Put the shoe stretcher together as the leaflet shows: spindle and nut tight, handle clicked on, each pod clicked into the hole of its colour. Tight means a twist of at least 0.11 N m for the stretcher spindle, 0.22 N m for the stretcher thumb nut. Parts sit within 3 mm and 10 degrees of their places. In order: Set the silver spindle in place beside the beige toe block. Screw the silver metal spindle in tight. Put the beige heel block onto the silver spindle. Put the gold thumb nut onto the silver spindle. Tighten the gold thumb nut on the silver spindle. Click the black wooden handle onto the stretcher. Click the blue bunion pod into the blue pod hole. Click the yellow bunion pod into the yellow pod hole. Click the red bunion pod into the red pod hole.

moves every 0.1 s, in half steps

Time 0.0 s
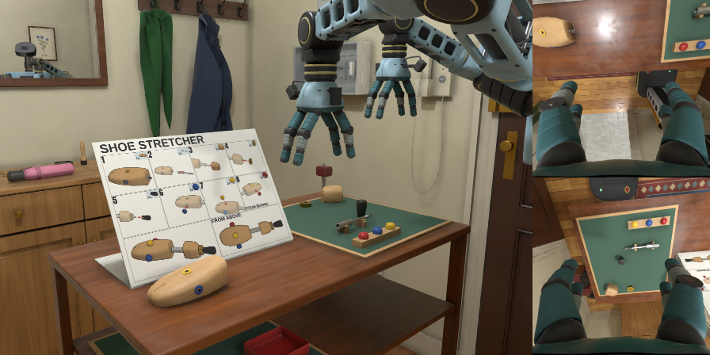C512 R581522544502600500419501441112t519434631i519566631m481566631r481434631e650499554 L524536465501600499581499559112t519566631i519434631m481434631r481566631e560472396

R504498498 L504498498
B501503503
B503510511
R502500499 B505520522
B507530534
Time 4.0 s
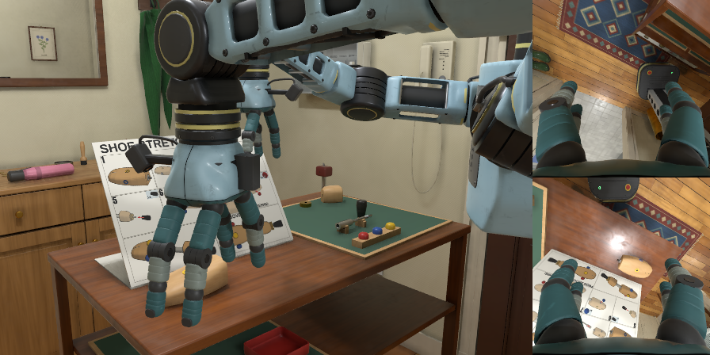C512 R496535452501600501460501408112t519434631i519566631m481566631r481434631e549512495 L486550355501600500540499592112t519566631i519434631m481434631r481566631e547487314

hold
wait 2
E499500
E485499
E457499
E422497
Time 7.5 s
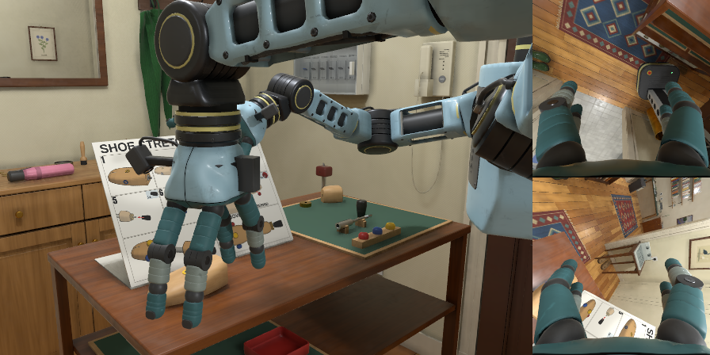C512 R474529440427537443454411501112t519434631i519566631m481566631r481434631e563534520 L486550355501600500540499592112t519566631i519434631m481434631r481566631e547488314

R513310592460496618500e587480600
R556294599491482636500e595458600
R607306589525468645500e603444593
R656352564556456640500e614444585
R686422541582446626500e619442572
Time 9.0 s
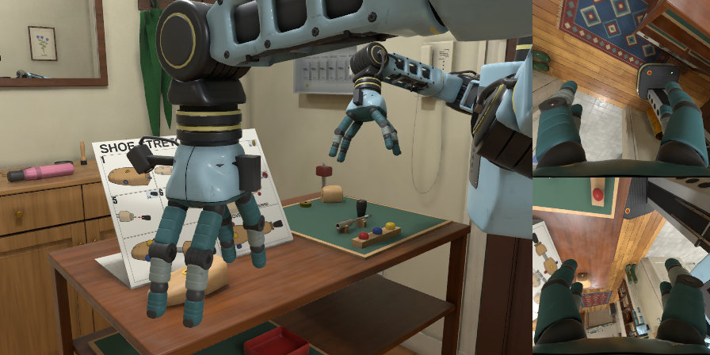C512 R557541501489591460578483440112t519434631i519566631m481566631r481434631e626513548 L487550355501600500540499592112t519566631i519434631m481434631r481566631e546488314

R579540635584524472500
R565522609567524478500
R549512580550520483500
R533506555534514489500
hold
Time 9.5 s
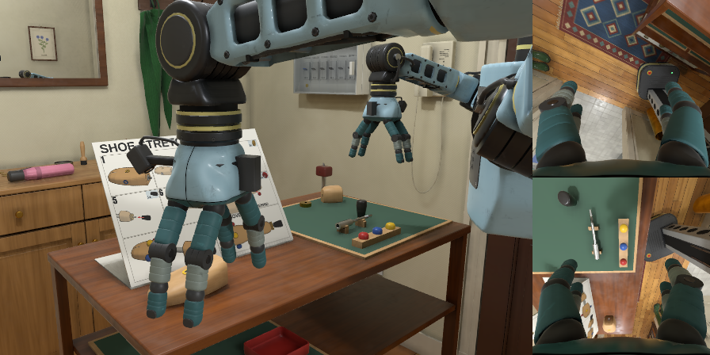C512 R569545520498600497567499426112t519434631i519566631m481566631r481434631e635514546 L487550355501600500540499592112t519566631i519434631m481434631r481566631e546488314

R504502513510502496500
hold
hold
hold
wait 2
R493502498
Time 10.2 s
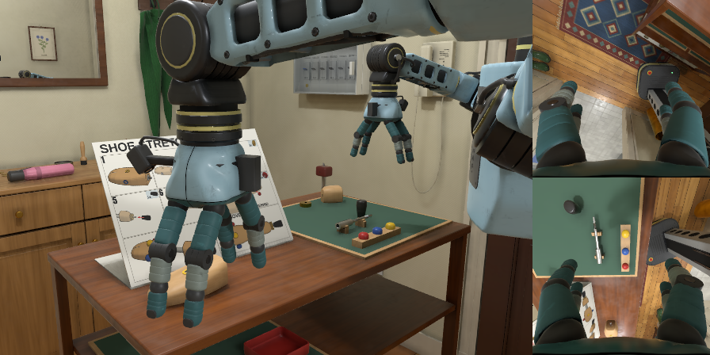C512 R570545522499600501567501426112t519434631i519566631m481566631r481434631e635514546 L487550355501600500540499592112t519566631i519434631m481434631r481566631e546488314

hold
hold
hold
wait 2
L490506504503496500500
L487512507509488497500e520510489
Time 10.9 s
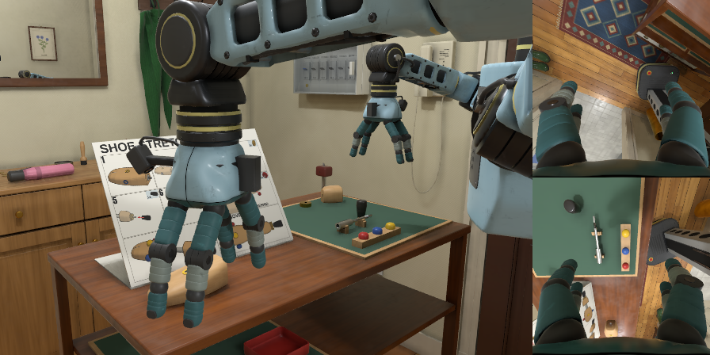C512 R570545522499600501567501426112t519434631i519566631m481566631r481434631e635514546 L486550356501600501539499592112t519566631i519434631m481434631r481566631e546488314

L481522515518476496500e515534481
L475534526527462491500e505558476
L469548543536452485500e492576477
L464558567540446478500e473592487
R494502500 L461562598540444470500e459596498
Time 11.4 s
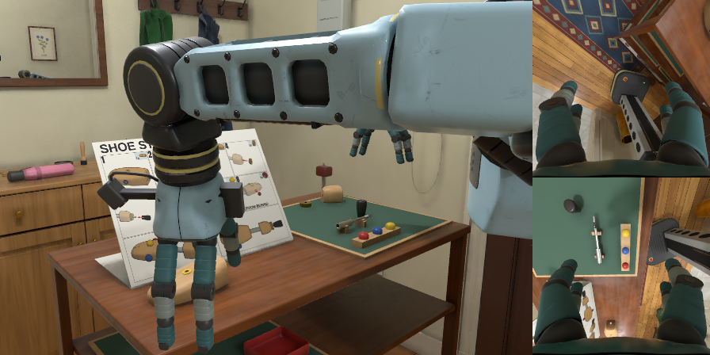C512 R570545522499600501567501426112t519434631i519566631m481566631r481434631e635514546 L483558363507597524509476597112t519566631i519434631m481434631r481566631e542504310

L460562632538444461500
Re521500493 L462556663531448454500e417588543
L469544690521454452500e402574568
L477528705507462455500e392542592
L487514709488468462500e390514613
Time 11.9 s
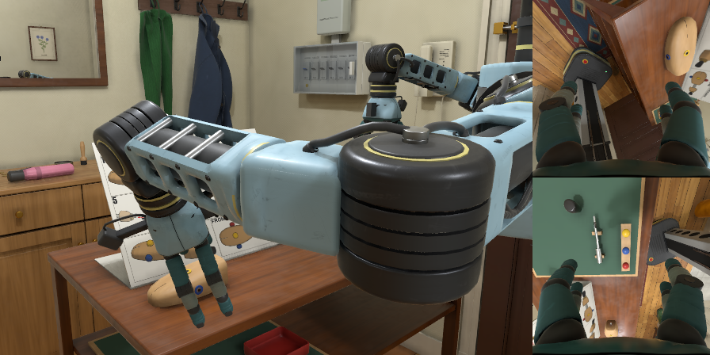C512 R570545522499600501567501426112t519434631i519566631m481566631r481434631e635514546 L478568399525586544467465588112t519566631i519434631m481434631r481566631e521525323

L491500699471472472500e397488629
L492490679458472488500e409464639
L488482655450472503500e427446641
Re523500495 L481474628449470519500e450428630
L478466604451470527500e468422619
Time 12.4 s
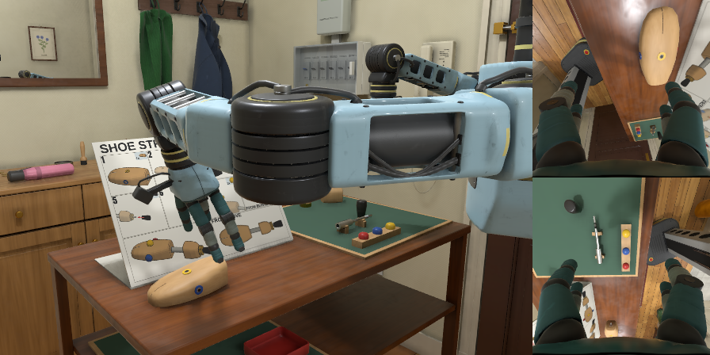C512 R570545522499600501567501426112t519434631i519566631m481566631r481434631e635514546 L477564432523595520449494586112t519566631i519434631m481434631r481566631e501519355

L475464581457470533500e485424597
L476464562465474533500e495432579
L478472543475478529500e503440552
L484480527484486521500e503458533
L488490514
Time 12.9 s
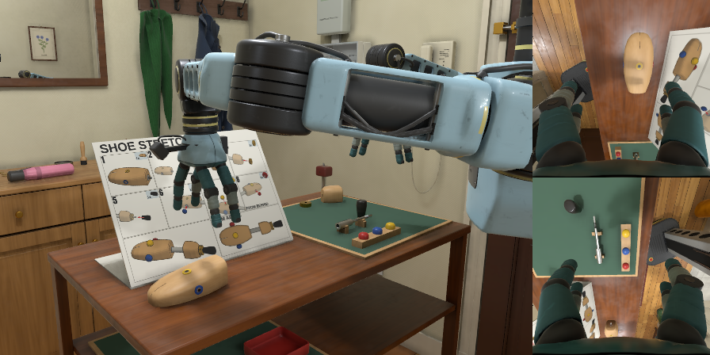C512 R570545522499600501567501426112t519434631i519566631m481566631r481434631e634514546 L474557442502600502436500577112t519566631i519434631m481434631r481566631e500507373

hold
hold
hold
hold
R488522508t500505500i500495500m500495500r500505500 L491518505t500495500i500505500m500505500r500495500
R480546517t500512500i500488500m500488500r500512500 L487534510
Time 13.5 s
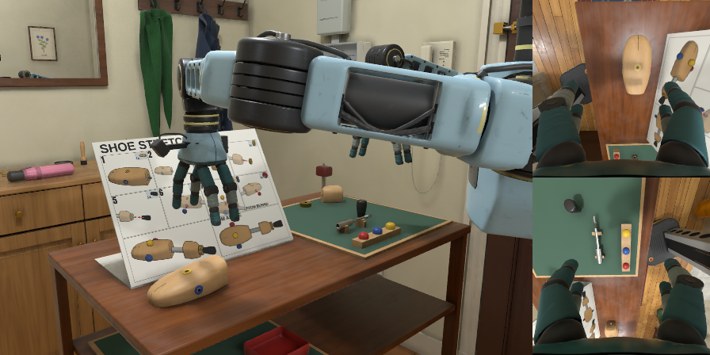C512 R569547522499600501567501426110t519437631i519564631m481564631r481436631e634514546 L473558443500600501436499577111t519563631i519436631m481436631r481564631e500506375

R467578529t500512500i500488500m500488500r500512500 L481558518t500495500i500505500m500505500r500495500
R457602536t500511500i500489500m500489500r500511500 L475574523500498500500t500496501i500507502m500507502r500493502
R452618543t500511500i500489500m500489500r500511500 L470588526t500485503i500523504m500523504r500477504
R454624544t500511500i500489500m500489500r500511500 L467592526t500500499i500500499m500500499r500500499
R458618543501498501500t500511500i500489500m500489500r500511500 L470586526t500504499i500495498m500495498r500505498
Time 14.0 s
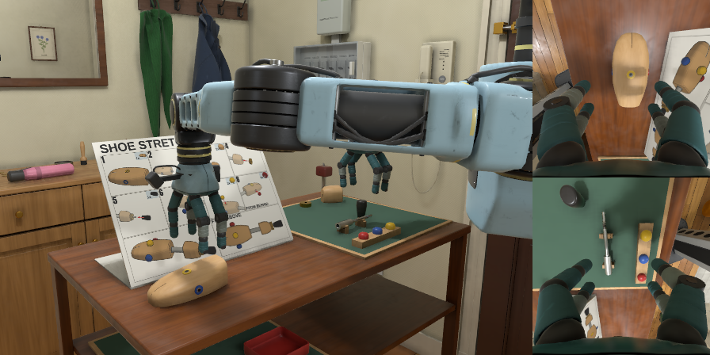C512 R561568530500600500567500426074t519456631i519546632m481546632r481454631e632517547 L469573447501600501435500576090t519555632i519448633m481448633r481552633e499513381

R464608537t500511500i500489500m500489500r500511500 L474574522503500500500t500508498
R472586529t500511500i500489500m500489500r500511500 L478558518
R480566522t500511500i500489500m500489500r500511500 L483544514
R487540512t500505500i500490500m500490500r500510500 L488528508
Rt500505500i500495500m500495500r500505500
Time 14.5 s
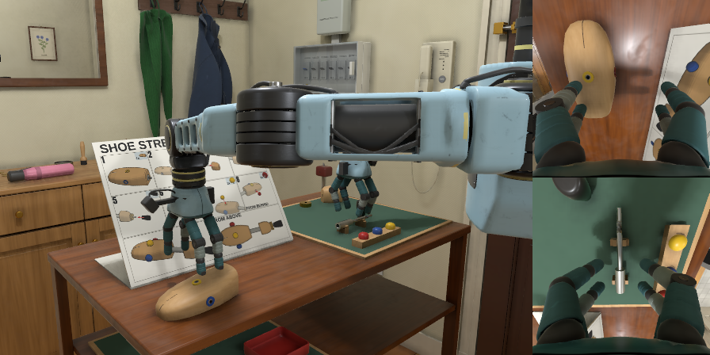C512 R557582535500600501567501426045t519470631i519531632m481531632r481469632e628520548 L466582450501600502435499576104t519560631i519440631m481440631r481560631e500519386

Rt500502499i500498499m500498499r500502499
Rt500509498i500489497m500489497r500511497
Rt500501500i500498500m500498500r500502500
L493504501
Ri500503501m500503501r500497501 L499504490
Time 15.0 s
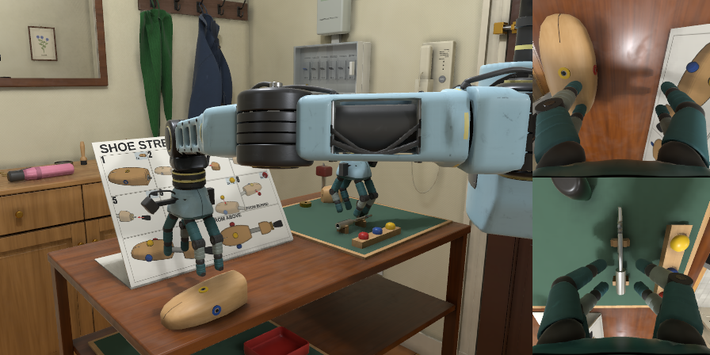C512 R557583535500600501567501426038t519473631i519527631m481527631r481473631e628520548 L466582450501600502435499576104t519560631i519440631m481440631r481560631e500519386

L509502469
L523502443499502499500
R496502498 L533502419
L537502415499504499500
L533502424
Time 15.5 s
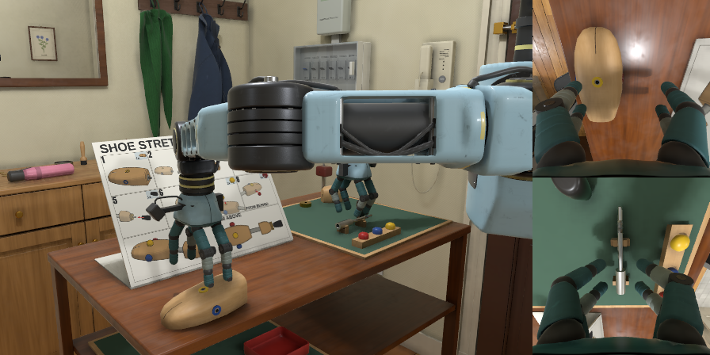C512 R557583535499600501567501426039t519472631i519528631m481528631r481472631e628520548 L472582438500600502437499577104t519560631i519440631m481440631r481560631e499517372

L524502447
hold
hold
L497504497
hold
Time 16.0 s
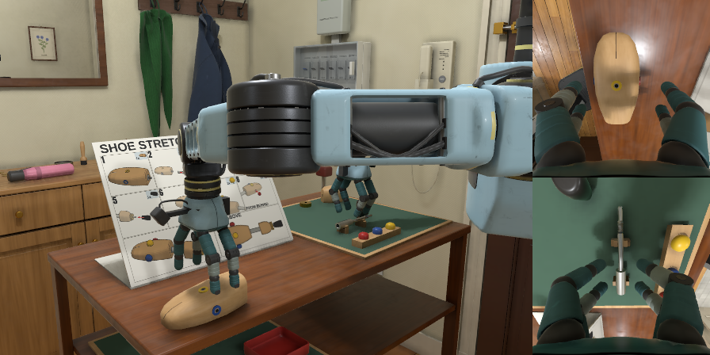C512 R557583535500600501567501426039t519472631i519528631m481528631r481472631e628520548 L474582433501600501437499578104t519560631i519440631m481440631r481560631e499517365

hold
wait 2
L493504501
L492506500
L492506500
hold
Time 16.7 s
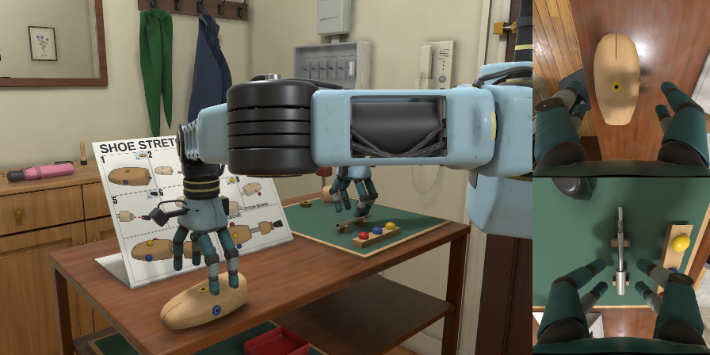C512 R557583535500600501567501426039t519472631i519528631m481528631r481472631e628520548 L474582432501600501437500578104t519560631i519440631m481440631r481560631e499517365

hold
L494504500
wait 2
R494514500t500505500i500495500m500495500r500505500 L500524497t500495500i500505500m500505500r500495500
R494524500 L504542496
R493532498t500505500i500495500m500495500r500505500 L507556496500498500500t500495500i500505500m500505500
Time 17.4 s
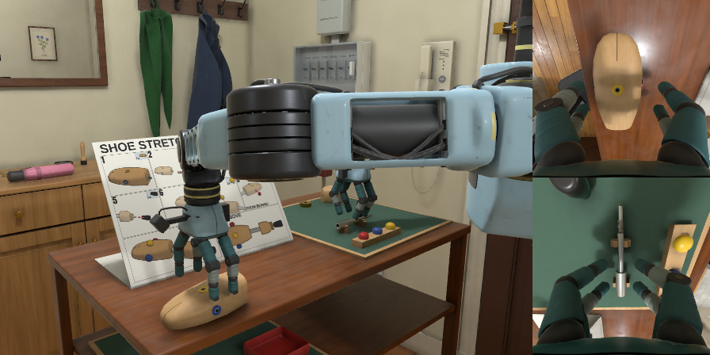C512 R557585535500600501567501426031t519477631i519524631m481524631r481476631e627520548 L475586432501600501437500578096t519556631i519444631m481444631r481556631e499518364

R493532498t500504499i500494499m500494499r500506499 L504556496t500496500i500504500m500504500r500496500
R494532497t500513496i500481494m500481494r500519494 L503550497t500491501i500514502m500514502r500486502
R496528498t500501500i500499500m500499500r500501500 L501542499t500498500i500502500m500502500r500498500
R497520500t500497501 L499528499t500487500i500520500m500520500r500481500
Rm500509503r500491503 Lt500502500i500496499m500496499r500504499
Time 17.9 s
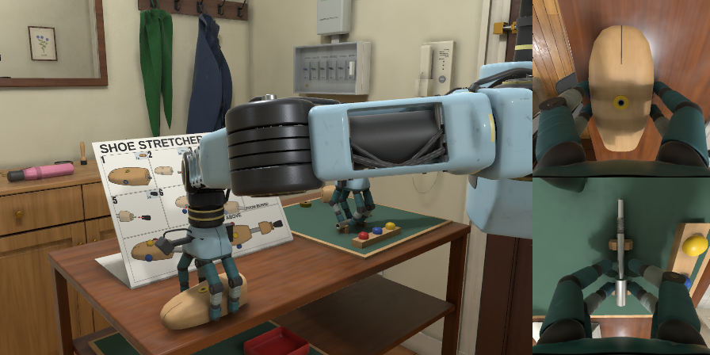C512 R557590535500600501567501426022t519480631i519519630m481519630r481481630e626522548 L476594431501600501436500577076t519546632i519455632m481456632r481544632e500522365

L497508500
Rm500502500r500498500 Lt500506500i500492499m500490499r500509499
Lt500503499m500495499r500505499
Li500498499r500502499
Rt500505500i500495500m500495500r500505500 Lt500496500i500504500m500504500r500496500
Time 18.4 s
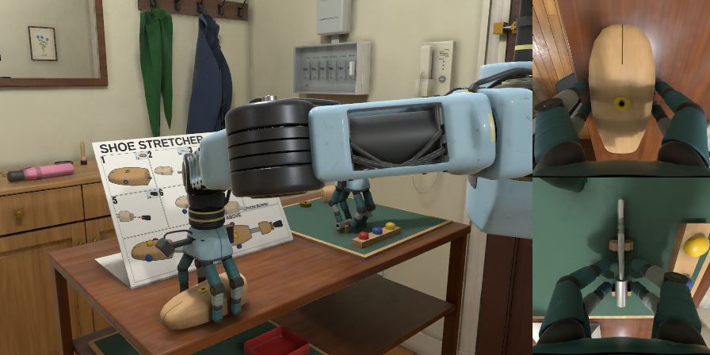C512 R556590535500600501567501426026t519478631i519521631m481522631r481478631e626522548 L476594431501600501436500577089t519552631i519447631m481448631r481552631e500522364

Rr500504500 Lt500495500i500505500m500505500r500495500
Rt500505500r500504500 Lt500495500i500505500m500505500r500494500
Rt500505500i500495500m500495500r500504500 Lt500496500i500505500m500505500r500495500
Rt500505500i500495500m500495500r500504500 Lt500500499i500505500m500505500r500495500
Rt500505500i500495500m500495500r500504500 Lt500501500i500505500m500505500r500495500
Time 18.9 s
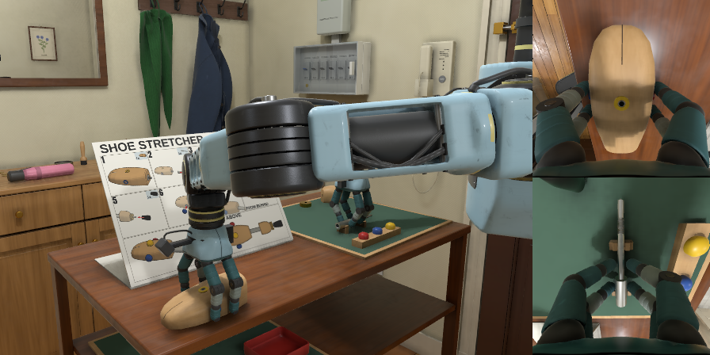C512 R556590535500600501567501426012t519486631i519514631m481516631r481484631e626522548 L476594431501600501436500577078t519547631i519453631m481454631r481546631e500522364

Rt500505500i500495500m500501500r500499500 Li500501500m500505500r500495500
Rt500505500i500495500m500501500r500499500 Lm500505500r500499500
Rt500501500i500495500 Lt500497500i500503500m500502500r500497500
Rt500502499i500497499m500495499r500504499 Lt500493500i500509500m500508500r500491500
Rt500505497i500493496m500490496r500509497 Lt500490500i500515500m500513500r500485500
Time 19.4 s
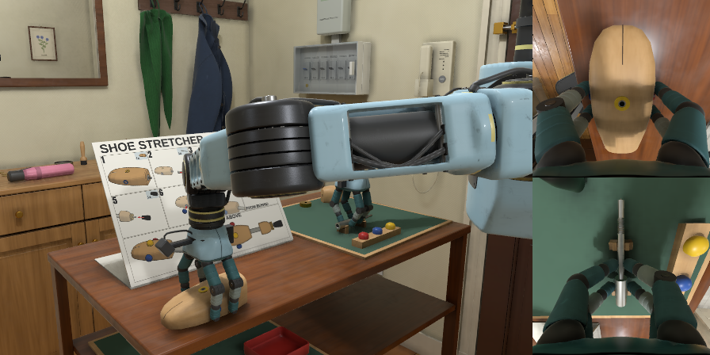C512 R556590535500600501567501426005t519489631i519510632m481515631r481484631e626522548 L476594431501600501436500577076t519547631i519455631m481457631r481544631e500522364

Rt500509496i500488494m500486495r500514495 Lt500490500i500516499m500515499r500484499
Ri500487494m500486495 Li500515500m500515499
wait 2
R493482498t500512494i500482491m500481491r500518492 L496496501t500487500i500522498m500522497r500478498
R489460491t500514493i500480489m500478489r500521490 L494488506t500485499i500525497m500525496r500474497
R470436468 L494484517t500484500i500526497m500526497
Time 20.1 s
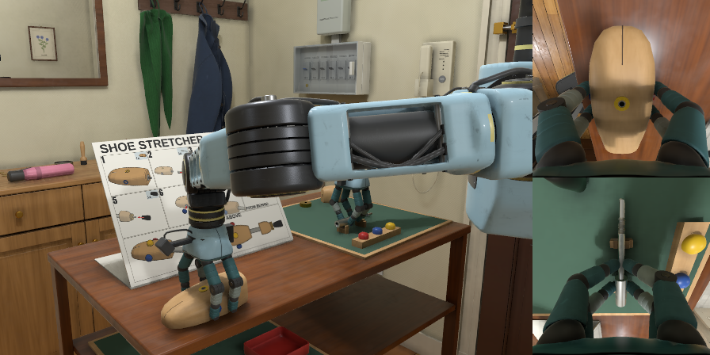C512 R556587535499600501567501426002t519491630i519509631m481514631r481485631e626521548 L476594432501600501436500577073t519545631i519456631m481458631r481543631e500521365

R450428439i500479489r500521490 L494486528
R426440408501502499500t500513494 L493490539
R409464388 L495494547
R401484373e379506492 L496498548
R398494367500502500500 L498500544
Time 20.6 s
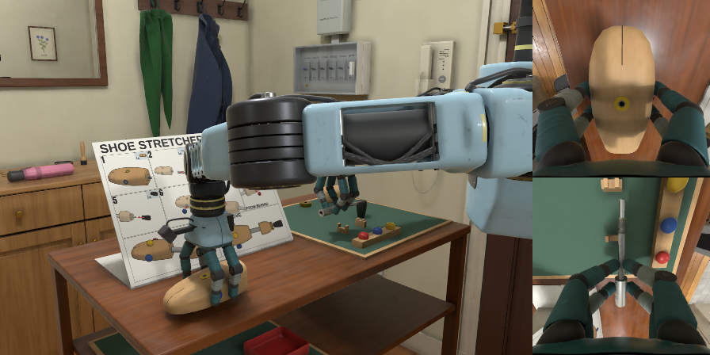C512 R544577520500600502567501426002t519491630i519509630m481513631r481486631e608523548 L476591438501600501436500577073t519545631i519456631m481458631r481543631e499521371

R401498365499502501500 L498502538
R403500363499504501500 L499504531
R403502363 L499506525
R403510366 L498508518
R408536378499502501500 L495510513
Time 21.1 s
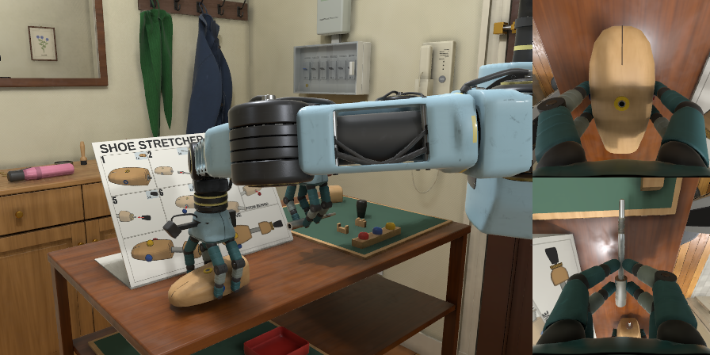C512 R524576493501600502565501424001t519491630i519509630m481513631r481486631e578525537 L476592445501600501436500577073t519545631i519456631m481458631r481543631e499522377

R419564392 L496512507
R438580421 L497512506
R455580447 L497512506
R464562462 L498512504
R467542471 L497512503
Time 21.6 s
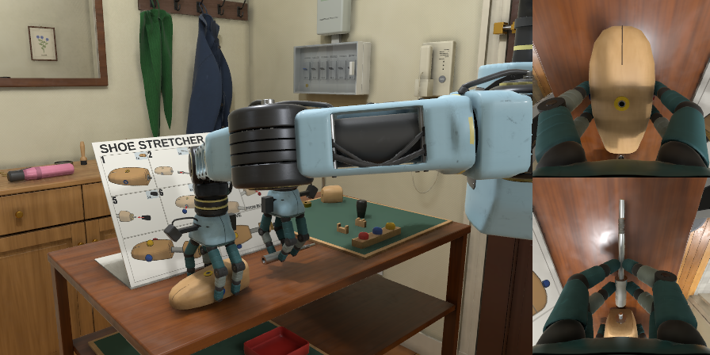C512 R510589474501600502565501424001t519491630i519509630m481513631r481486631e565531523 L476594446501600501436500577073t519545631i519456631m481458631r481543631e500523379

R474522481
R482512490
hold
hold
hold
hold
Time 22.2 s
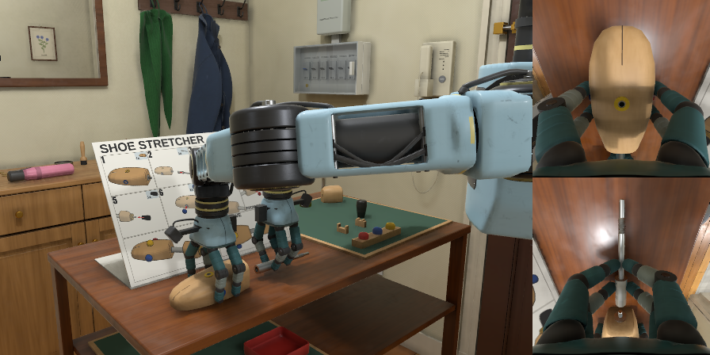C512 R507592472500600501565501424001t519491630i519509630m481513631r481486631e562533520 L476594446501600501436500577073t519545631i519456631m481458631r481543631e500523379

hold
R496504498
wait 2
R494504497
R490502496
R485502493500498500500
R483502491
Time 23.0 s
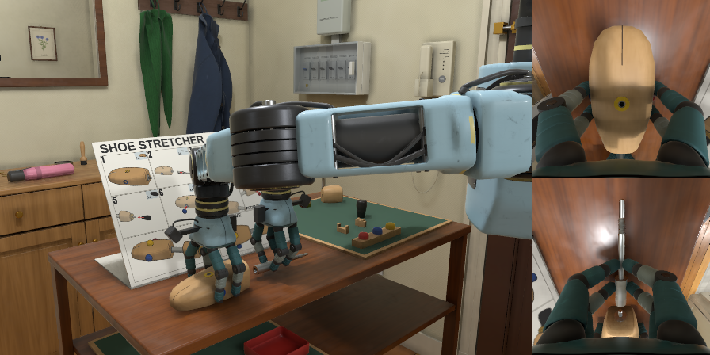C512 R506592471500600501565501424001t519491630i519509630m481513631r481486631e562533520 L476594446501600501436500577073t519545631i519456631m481458631r481543631e500523379

R480502491500496500500
R482502490 Lt499485499i501525497m501526496r501474497
R483502491 Li501525497m501526496r501474496
R485502490 Li501525497m501526496r501474496
R486502491 Li501525497m501525496r501474496
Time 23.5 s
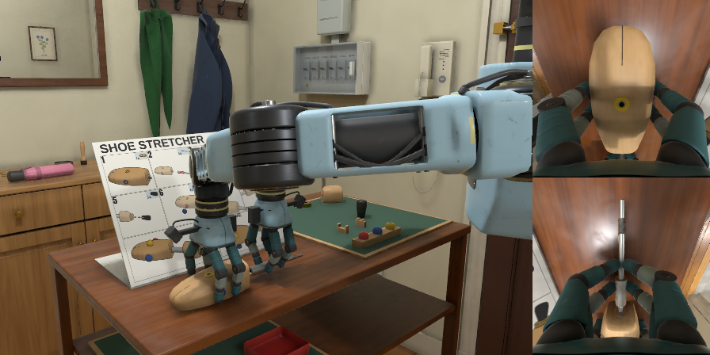C512 R504592470500600501566501425001t519491630i519509630m481513631r481486631e560533517 L476594446501600501436500577073t519545631i519456631m481458631r481543631e500523379

R486502491t500512495i500479488 Li501525497m501525497r501474497
R486502488 Li501525497m501525497r501475497
R486502488 Li501525497m501525497r501474497
R485502490 Li501525497m501525497r501474497
R485502490 Li501525497m501525496r501474497
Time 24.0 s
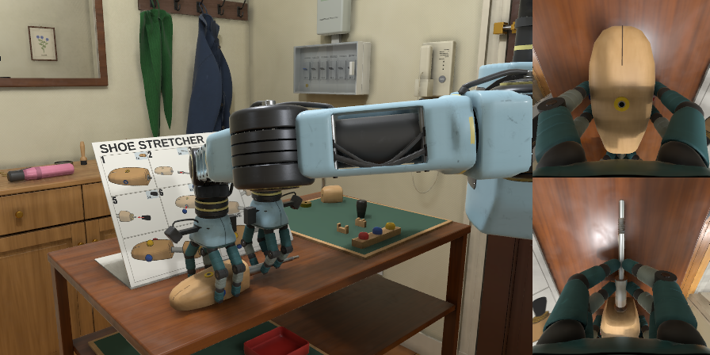C512 R502592468500600501566501425001t519491630i519509630m481513631r481485631e559533515 L476594446501600501436500577072t519545631i519456631m481458631r481543631e500523379

Li501525497m501525496r501474496
L496506501501500499500i501525497m501526496r501474497
R497504500 L496502501500500500500i501525497m501525496r501474496
Li501525498m501525497r501474497
Li501525497m501525497r501474497
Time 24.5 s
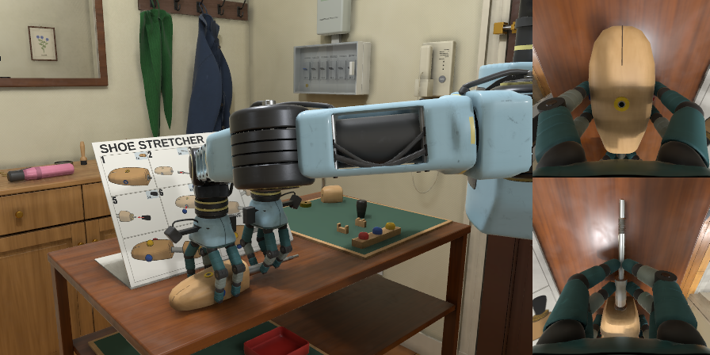C512 R502592468500600501566501425001t519491630i519509630m481513631r481485631e558532514 L476594446500600501436500577073t519545631i519456631m481458631r481543631e500523379

Li501525497m501525497r501474497
Li501526497m501525497r501474497
Li501526497m501525496r501474497
R494504500497500500500 Li501525497m501526496r501474497
R493504498493500496500 Li502525497m502526496r502474497
R490504498486500488500 Li502525497m502525496r502474496
R490504498478500483500 Li502526497m502525497r502474497
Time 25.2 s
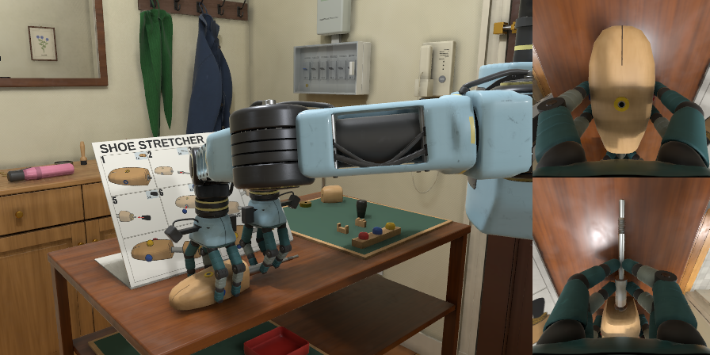C512 R502592468502600498566497425001t519491630i519509630m481513631r481485631e558533514 L476594446500600501436500577073t519545631i519456631m481458631r481543631e500523379

R489504500472498477500 Li502525497m502525496r502474497
R490506501471498475500 Li502525497m502526496r502474497
R490506501475500480500 Li502525497m502525496r502474497
Li502525498m502525497r502474497
R493504498492500494500 Li502525498m502525497r502474497
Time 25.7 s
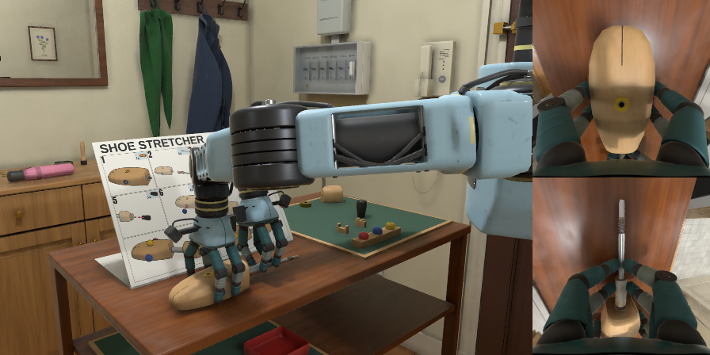C512 R501592468517597481564475427001t519491630i519509630m481513631r481485631e557535511 L476594446500600500436500577073t519545631i519456631m481458631r481543631e500523379

Li502525497m502525496r502474497
Li502526497m502525496r502474497
Li502525497m502525496r502474497
Rt500509496i500484492m500484493r500517493 Li502525497m502525496r502474497
R493498498t500503499i500494498m500494498r500506498 Li502525497m502525496r502474497
R490488498501500501500t500499500i500501500m500501500r500499500 Li502525497m502525496r502474497
R487474501512500510500t500497500i500503500m500503500r500497500 Li502525497m502525496r502475497
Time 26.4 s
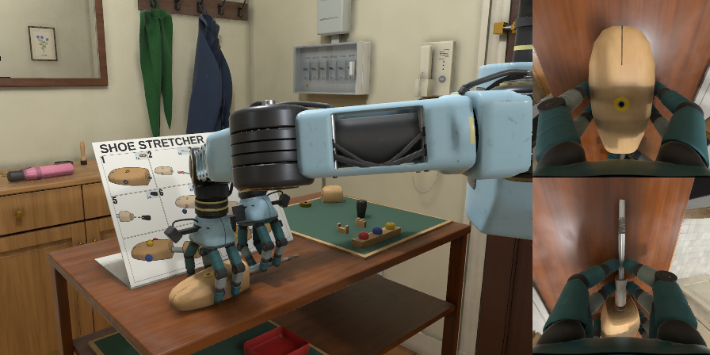C512 R501591468517596480564474428003t519490631i519510631m481514631r481484631e557535511 L476594446500600501436500577073t519545631i519456631m481458631r481543631e500523379

R486464502525500520500t500495500i500505500m500505500r500495500 Li502525497m502525497r502475497
R487466501546502539500t500487500i500512500m500509500r500490500 Li502525497m502525497r502475497
R489474497562502554500i500511500m500507500r500494500 Li502526497m502526496r502475497
R490482493574502563500t500492500r500497500 Li502526497m502526496r502475497
R489486491578500567500 Li502526497m502525496r502474497
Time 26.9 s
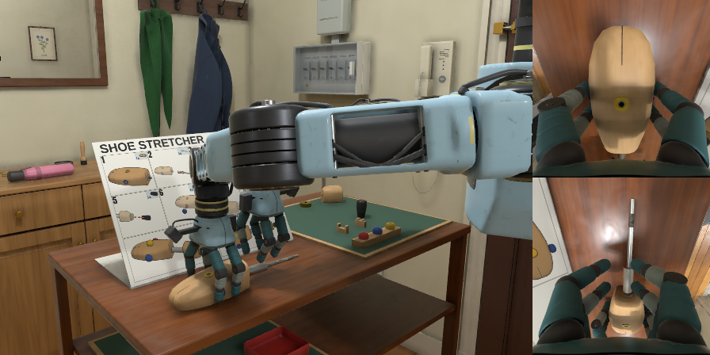C512 R499585469491599512565515425027t519478631i519521631m481522631r481477631e557527514 L476594446500600501436500577072t519545631i519456631m481458631r481543631e500523379

R488488490573500565500 Li502526497m502526496r502474497
R486490488565500560500 Li502526497m502526496r502474497
R486498488553500546500 Li502526497m502525496r502474497
R486506491537502533500 Li502526497m502525497r502474497
R489508494524502519500 Li502526497m502526496r502474497
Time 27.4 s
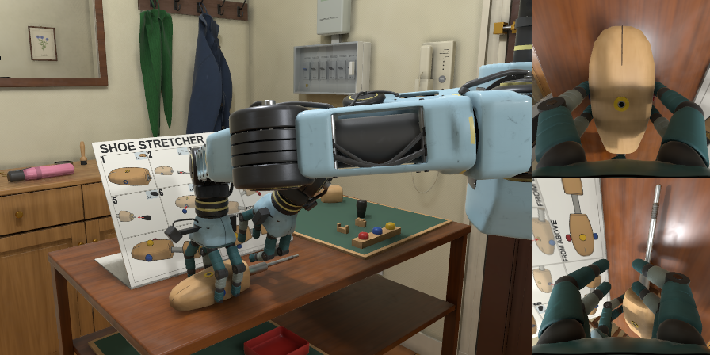C512 R496583468457574551548567444029t519477631i519522631m481523631r481477631e552523505 L476594446500600501436500577072t519545631i519456631m481458631r481543631e500523379

Li502526497m502526496r502474497
Li502526497m502525497r502474497
Li502526497m502525497r502474497
Li502525497m502525496r502475497
Li502525497m502526496r502475497
R499510499 Li502526497m502526496r502474497
R502520496 Li502526497m502525497r502474497
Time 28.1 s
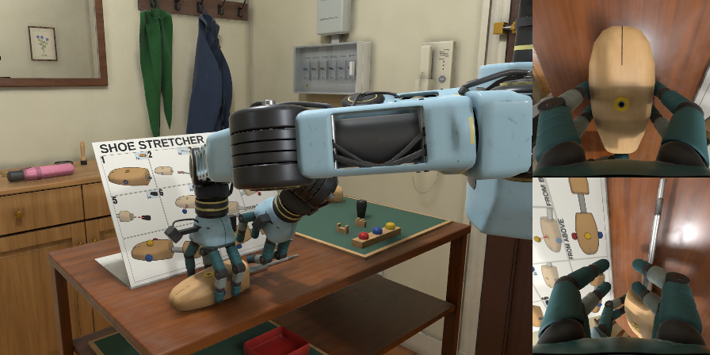C512 R496583468454570555545572447029t519477631i519522631m481523631r481477631e551524503 L476594446500600501436500577073t519545631i519456631m481458631r481543631e500523379

R503528497500498500500 Li502526497m502525497r502474497
R497528500 Lt499485500i502526497m502525496r502475497
R490524510 Li502526497m502526496r502474497
R480522519i500502501m500504501 Li502526497m502526496r502475497
R471522528m500507502 Li502525497m502526496r502475497
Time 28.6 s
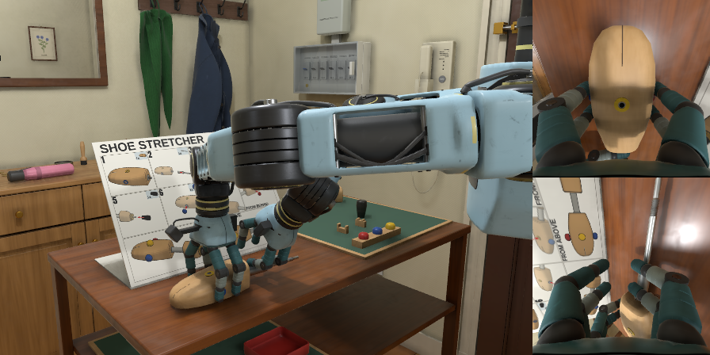C512 R496587469454570555545572447027t519477631i519520630m481517629r481477631e552525503 L476594446500600500436500577072t519545631i519456631m481458631r481543631e500523379

R468520530i500504502m500509503 Li502525497m502525496r502474497
R467522532i500505501m500511503 Li502525497m502525496r502474496
R464524535i500505501m500512503 Li502525497m502525496r502474496
R465524533i500505501m500513503 Li502525497m502525496r502474496
R468522530m500514503 Li502525497m502525496r502474496
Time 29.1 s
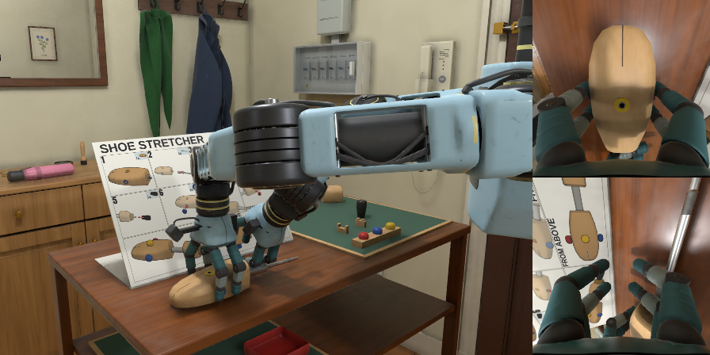C512 R490588475454571553546571446031t519477631i519524631m481519630r481477631e553526506 L476594446500600500436500577072t519545631i519457631m481458631r481543631e500523380

R475510521i500501500m500514503 Li502525497m502525496r502474496
R486492508i500498500m500512502 Li502525497m502525496r502474496
R510478485 Li502525497m502525496r502474496
R541470453m500503500 Li502525497m502525497r502475497
R557478438m500495499 Li502525497m502525497r502475497
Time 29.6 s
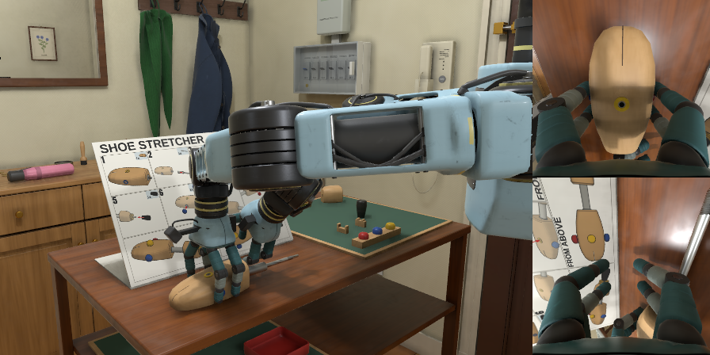C512 R490586475454571554546571447030t519477631i519523631m481532633r481477631e553524506 L476594446500600501436500577072t519545631i519456631m481458631r481543631e500523379

R547502445m500492498 Li502525497m502525497r502475497
R523518467m500492498 Li502525497m502526496r502475497
R503526489m500495499 Li502525497m502526496r502475497
R490522504 Li502525497m502526496r502475497
R480520517 Li502525497m502525496r502475497
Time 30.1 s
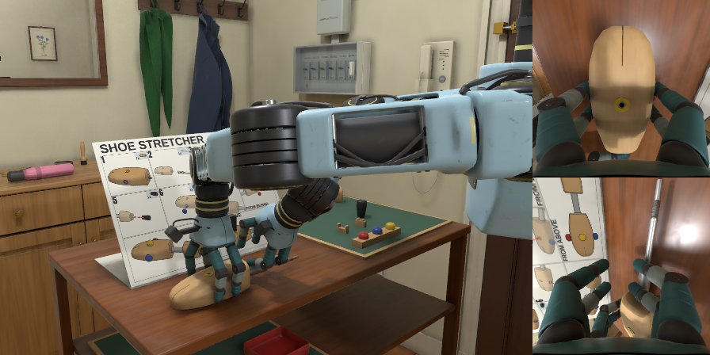C512 R496586468454570555546572447030t519477631i519523631m481518630r481477631e552526504 L476594446500600501436500577072t519545631i519457631m481458631r481543631e500523379

R471518525m500507502 Li502525497m502526496r502475497
R467518532m500508502 Li502525497m502526496r502475496
R465518533i500501499m500511503 Li502525497m502525496r502475496
R464520535m500512503 Li502525497m502525496r502474496
R467520532m500513503 Li502525497m502525496r502475497
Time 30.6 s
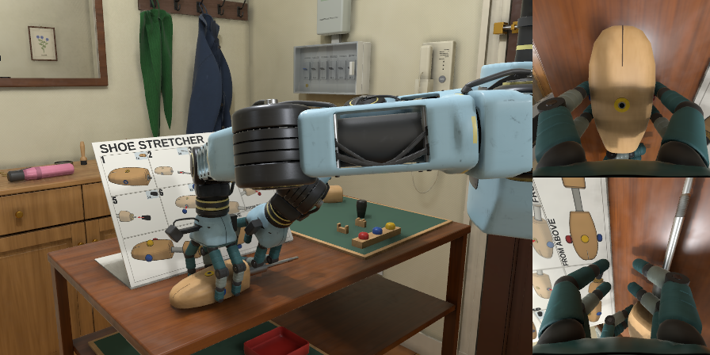C512 R491588474454571554546571447030t519477631i519523631m481518630r481477631e553526506 L476594446500600500436500577072t519545631i519457631m481458631r481543631e500523380

R470518529m500513502 Li502525497m502526496r502475497
R478508521m500512502 Li502525497m502526496r502475497
R488490508 Li502525497m502525496r502475496
R510474485 Li502525497m502525496r502474496
R536466451i500500501m500502500 Li502525497m502525496r502474496
